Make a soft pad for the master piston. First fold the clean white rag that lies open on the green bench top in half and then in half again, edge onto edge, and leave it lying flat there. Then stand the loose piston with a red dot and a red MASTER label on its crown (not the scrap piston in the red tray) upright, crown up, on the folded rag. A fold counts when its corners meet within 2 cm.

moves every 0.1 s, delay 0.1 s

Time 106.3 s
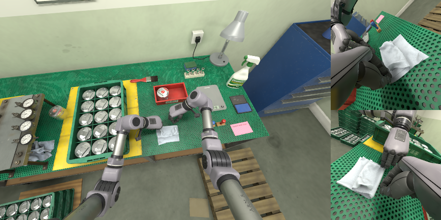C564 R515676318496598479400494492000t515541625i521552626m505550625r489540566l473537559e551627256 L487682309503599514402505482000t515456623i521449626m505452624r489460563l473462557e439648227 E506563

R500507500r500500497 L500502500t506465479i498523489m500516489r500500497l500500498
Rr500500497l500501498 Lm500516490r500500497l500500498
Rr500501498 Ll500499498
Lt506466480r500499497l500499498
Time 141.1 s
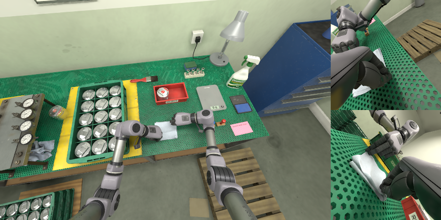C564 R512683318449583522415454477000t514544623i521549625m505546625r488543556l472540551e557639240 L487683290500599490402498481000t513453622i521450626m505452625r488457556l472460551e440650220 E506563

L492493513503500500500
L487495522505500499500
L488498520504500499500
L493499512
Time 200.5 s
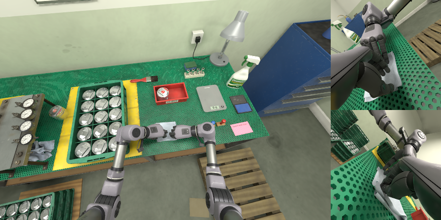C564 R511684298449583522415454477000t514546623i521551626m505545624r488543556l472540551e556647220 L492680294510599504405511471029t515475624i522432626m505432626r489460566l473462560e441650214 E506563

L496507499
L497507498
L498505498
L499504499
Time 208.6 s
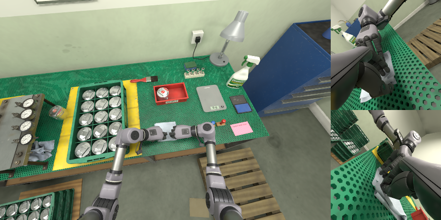C564 R511684298449583522415454477000t514546623i521551626m505545624r488543556l472540551e556647220 L492683293512599508404514475028t514474624i522431625m505432625r489460566l473462559e439650211 E506563

L500494500t501501500
L499491501t500499500
L496487501501499503500t499499500
L493485500501499506500
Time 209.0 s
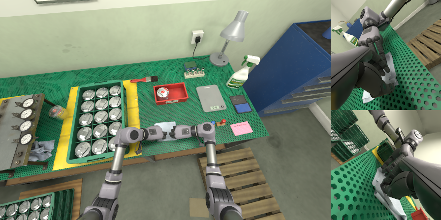C564 R511684298449583522415454477000t514546623i521551626m505545624r488543556l472540551e556647220 L491680293512599508404514475029t516475624i522431625m505432625r489460566l473462559e439650212 E506563

L491484500502499508500
L491485501502500508500
L494491501501500505500
L497497500
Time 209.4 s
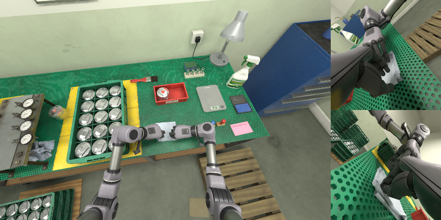C564 R511684298449583522415454477000t514546623i521551626m505545624r488543556l472540551e556647220 L487674293502599511403504474028t515474625i522431625m505432625r489460566l473462559e439650213 E506563

hold
hold
R502489500 L495495501499501500500
R505478501499501498500 L489488501
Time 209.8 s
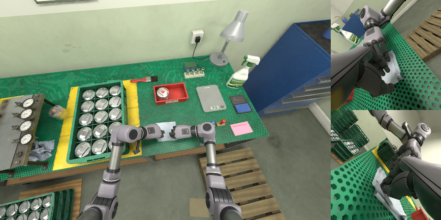C564 R511684298449583522415454477000t514546623i521551626m505545624r488543556l472540551e556647220 L487674293501599511403504474028t515474625i522431625m505432625r489460566l473462559e438650213 E506563

R513469507496502493500l500500499 L482481503499502500500
R521467511492503488500 L477477503499503500500
R525467513490503485500 L477477503498504500500
R523472512491503486500t501501500i500497499m500502500r500500501l500499501 L480479503498503500500
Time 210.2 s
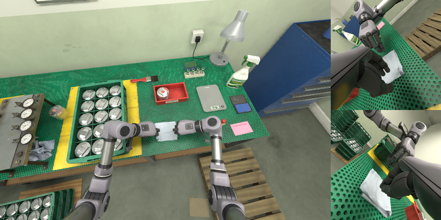C564 R518671301460590517409463483000t514546623i521551626m505545624r488543556l472540550e559646222 L479665294501600509403504478028t515474625i522431625m505432625r489460566l473462559e429649219 E506563

R518479508493502490500r500499504l500499504 L484484502499502499500
R512486505495501493500t501502499i500495498m500501499r500498505l500498505 L489489501499502500500
R505494502t501509497i499491496m500497497r500500499l500501500 L495495500499501500500
R502497501t502510496i499490496m500496497l500501498
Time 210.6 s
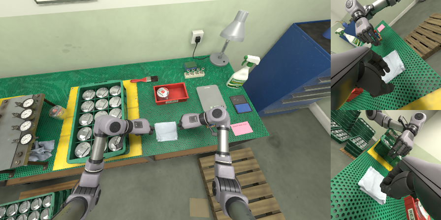C564 R525664304473596510404475488000t515546623i521553626m505548625r488541560l473539554e563643230 L473659294502600508402503481028t515474625i522431625m505432625r489460566l473462559e420646224 E506563

Rt501509496i499491497m500497498r500501497
Rt500500499i500495498m500501500r500501498l500501498
Rt500497500i500496499m500502501r500501499
Rr500500501l500499501
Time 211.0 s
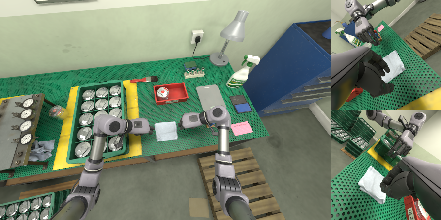C564 R526663304474596509404475488000t515546622i521554626m505548624r488543556l472540551e563643231 L473659294502600507402504481028t515474625i522431625m505432625r489460566l473462559e419646225 E506563

R500498500t500498500i500497499r500499503l500498502 L500498500
R500492500r500498504l500498503e500491499 L500491500e499491500
R500483500e500482499 L499482500e499482500
R500476501m500502501e500477500 L499476500e499477500
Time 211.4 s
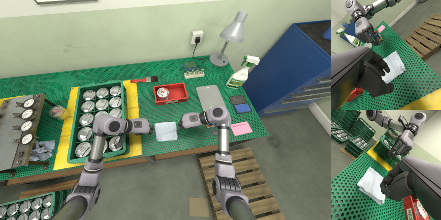C564 R526663304473596510404475488000t515544622i521553626m505549625r488541559l473539553e563644231 L473659294502600507402504481028t515474625i522431625m505432625r489460566l473462559e419647225 E506563

R500475500i500498499r500500501l500500501e500478501 L500475500e500478501
R500475500e500478500 L500476500e500478501
R500482500t500498500e500479499 L500482500e501479498
R500491500e500486498 L500491499e501486497
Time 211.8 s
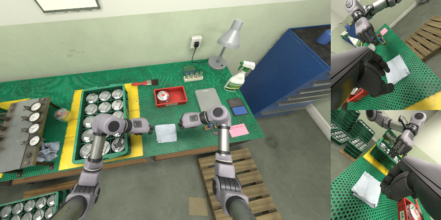C564 R526662304474596510404475488000t515545622i521554626m505549625r488541560l473539554e563644231 L473658294502600507402504481028t515474625i522431625m505432625r489460566l473462559e419647225 E506563

hold
L500501500
Ri500498500
hold
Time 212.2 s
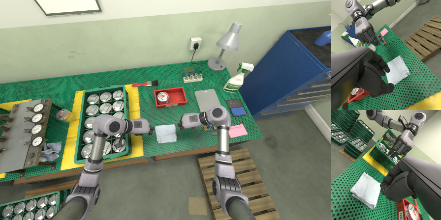C564 R526664304474596509404475488000t515543622i521553626m505550625r488541560l473539555e563643231 L473659294502600507402504481028t515474625i522431625m505432625r489460566l473462559e419646224 E506563

hold
E514495
E540484
Rt500501500 E576471
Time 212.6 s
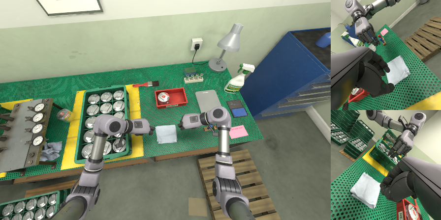C563 R527664303474596510404475490000t515542622i521553626m505551626r488541560l473539555e563643229 L474659295502600507402504483028t515474625i522431625m505432625r489460566l473462559e419646226 E508563

Ri500498499 E606459
Rt501501500m500499499 E625452
E626452
E610458
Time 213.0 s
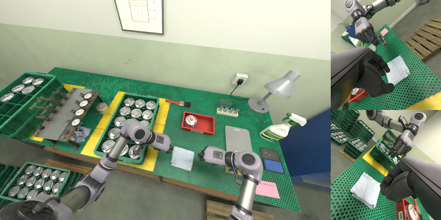C554 R554667283480596520408475531000t515543622i521552626m505550625r488541560l473539555e556646201 L502663297505600506403504526028t515474625i522431625m505432625r489460566l473462559e423649258 E532553

E578470
hold
Rm500499500
hold
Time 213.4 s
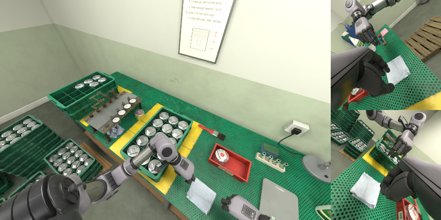C547 R568669261488596525423475559000t515542622i521553626m505550625r488541560l473539555e544649182 L524665291507600504417504555028t515474625i522431625m505432625r489460566l473462559e437652279 E551546

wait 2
Rm500498499
hold
Rt501500500i500501500m500499499
Rt500488503i501513503m500508502r500498505l500499501
Rt500472504i503529503m500521504r501498527l501495515
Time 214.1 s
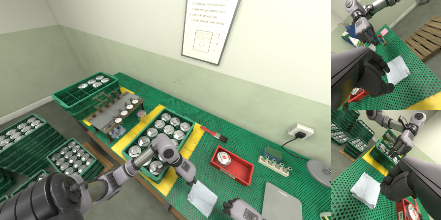C546 R569669260488596526424475560000t516542622i521554626m505550625r488541560l473539555e543649182 L525665291507600503417504556028t515474625i522431625m505432625r489460566l473462559e437652280 E552546

Rt499455502i504542500m500542503r499522554l500505540
Rt500455498i504539496m500548499r496557556l493537552
Rr495567534l487564535
Ri501513497
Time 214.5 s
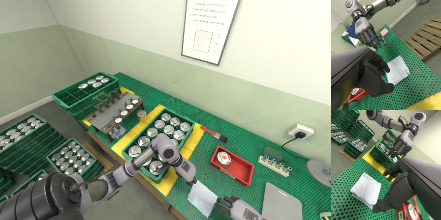C546 R569670260488596525424475560086t515496625i525598627m505595628r487573621l470554604e543649182 L525665291507600503417504556028t515474625i522431625m505432625r489460566l473462559e437652280 E552546

Rm500506498r498517499l494528497
Rr499505499l498510495
R501499501499502501500r500502499l499507497 L499498499
R504497502498504502500 L498495499
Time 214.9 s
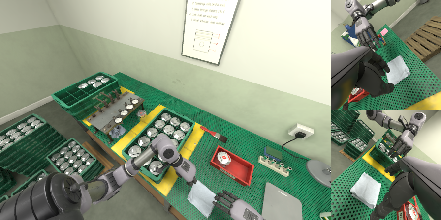C546 R569669260488596525424475560096t515487623i526604625m505606625r484605622l461598605e543649182 L525665290507600503417504556028t515474625i522431625m505432625r489460566l473462559e437652280 E552546

R508495503497507504500t500501500 L497491499499500500500
R512493504496510507500t500501500 L496486498499501499500
R514492505495513508500 L495483498498501499500
R515491505494514509500 L494482497498501499500
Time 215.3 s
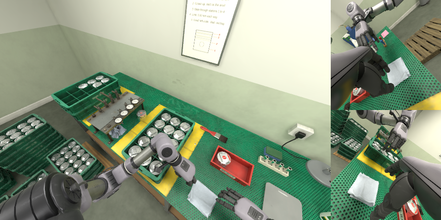C546 R572667261484596522433473569096t515488623i526604625m505606625r484606622l460602603e546648182 L523661290508600503418505557028t515474625i522431625m505432625r489460566l473462559e437651282 E552546

R516491506494515510500 L493482497498501499500
R516491506494515510500 L493482497
R516491505494515509500 L493481497498500499500
R516491505494514509500 L494481497498500499500
